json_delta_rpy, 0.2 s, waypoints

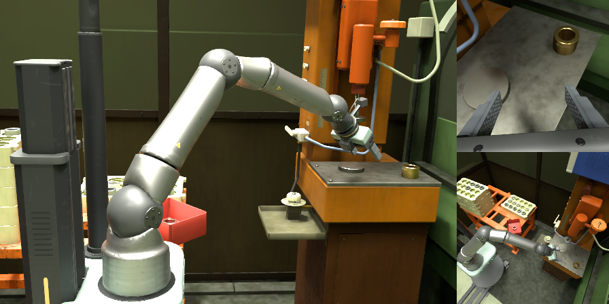R 682 400 312, 62 42 -66, 56 -83 0, 76. Camera 154 -938 642, 8 97 -24, 100 -8 2

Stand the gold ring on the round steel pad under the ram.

{"arm": {"position": {"x": 49.8, "y": -8.1, "z": 3.2}, "rotation": {"roll": 1.0, "pitch": -1.7, "yaw": -3.4}}}
